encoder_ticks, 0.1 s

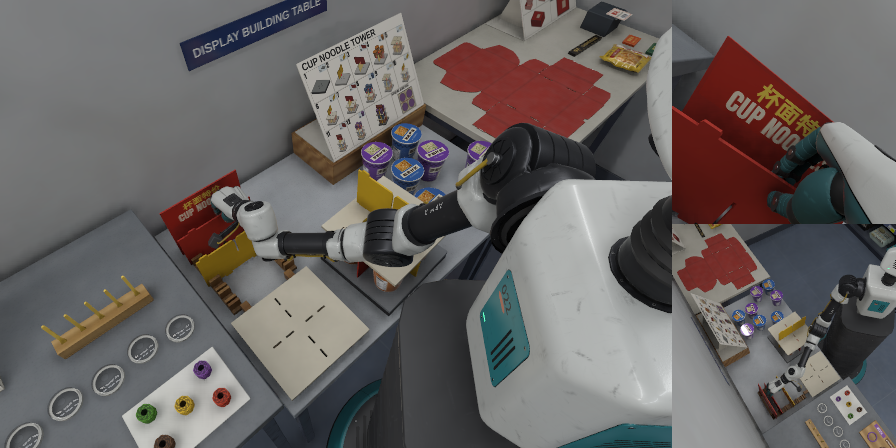R joints 21 17 47 -51 -31 82, 567 -489 123, 29 -29 -91, 64 -65 41, 2, tips 15 36 125, 24 54 126, 7 53 126, -10 40 66, -21 39 59. Torso joints 430. Base. Camera 231 164 975, 3 -60 -80, -100 -5 0
2288,2242,2584,1468,1694,2979,2,15,36,125,24,54,126,7,53,126,-10,40,66,-21,39,59,430,0,0,2048

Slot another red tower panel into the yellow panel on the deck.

2274,2245,2652,1535,1657,2905,0,16,51,119,22,49,123,6,48,122,-10,40,63,-21,39,56,430,0,0,2048
